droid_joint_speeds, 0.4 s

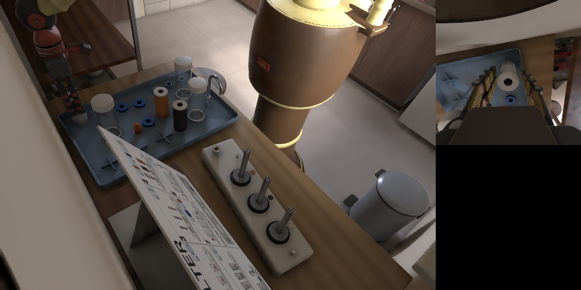R joints 14 67 17 42 0 54 -7, 807 -187 86, -1 0 -100, -12 -99 0, 60. Torso joints 379. Base. Camera 873 583 720, -42 -48 -77, -81 58 8

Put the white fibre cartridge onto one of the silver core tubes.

[0.00, 0.01, 0.00, -0.01, 0.01, 0.00, -0.01, 0.55, 0.000, 0.000, 0.000, 0.000]
